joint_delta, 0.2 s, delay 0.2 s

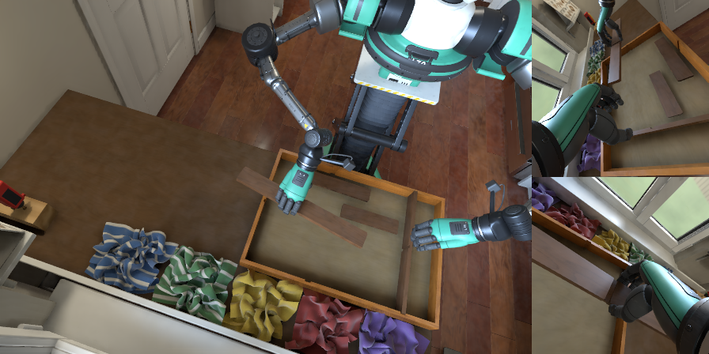R joints 61 55 -74 108 35 -69 69, 529 -208 888, 0 0 -100, 99 -17 0, 44, tips 15 16 124, 21 75 125, 4 75 125, -13 75 122, -28 71 109. L joints 75 50 -78 85 108 -61 -53, 523 167 930, -2 0 -100, -21 98 0, 50, tips 15 -14 125, 21 -79 125, 4 -79 125, -13 -79 121, -27 -82 109. Torso joints 298. Base. Camera 943 -235 1764, -47 -8 -88, -30 95 7

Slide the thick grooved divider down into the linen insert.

R500500500501500500500486t500533491i500483496m500488497r501495499l500500500 L525533502570452530630501t500500500i500500500m500500500r500500500l500500500 B500500500
